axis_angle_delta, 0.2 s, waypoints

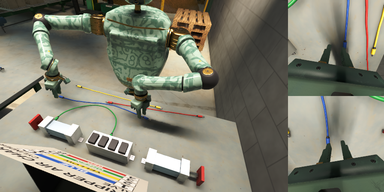R 387 -387 912, 5 -13 -99, 96 27 1, 30. L 366 147 914, 6 12 -99, -91 42 -1, 30. Base. Camera 869 261 1532, -72 -16 -68, -28 96 7

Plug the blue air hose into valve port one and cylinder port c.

right position: -1.7 -1.1 -0.6; rotation: 0.00 0.00 -1.00 9.0
left position: -2.0 1.2 -0.6; rotation: 0.02 0.06 1.00 8.0
base: 0.0 0.0 0.0
